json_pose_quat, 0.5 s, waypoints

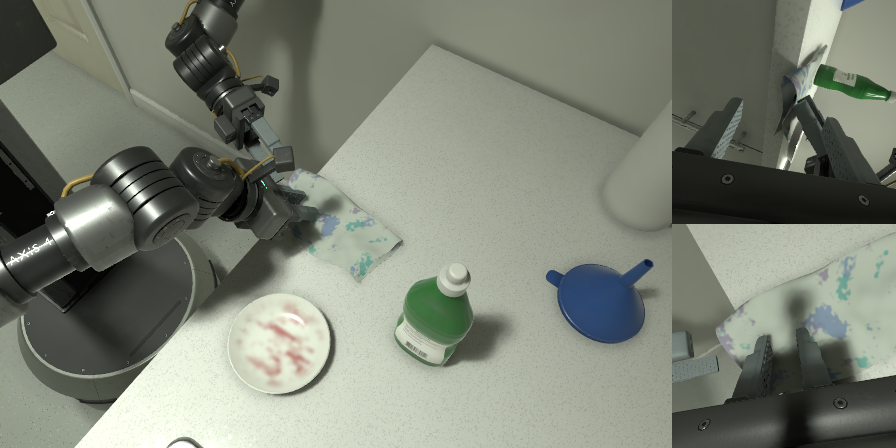R 554 214 17, 25 62 -74, 93 -37 0, 24. L 474 255 10, 91 -26 -31, 30 -8 95, 77. Camera 824 -94 651, -29 42 -86, 82 57 1
{"right": {"position": [0.554, 0.214, 0.017], "rotation": [0.202, -0.773, -0.522, -0.298], "gripper": 0.024}, "left": {"position": [0.474, 0.255, 0.010], "rotation": [0.470, 0.646, 0.488, 0.352], "gripper": 0.077}}

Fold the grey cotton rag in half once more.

{"right": {"position": [0.551, 0.200, 0.047], "rotation": [0.203, -0.774, -0.523, -0.294]}, "left": {"position": [0.475, 0.255, 0.010], "rotation": [0.470, 0.646, 0.486, 0.353]}}
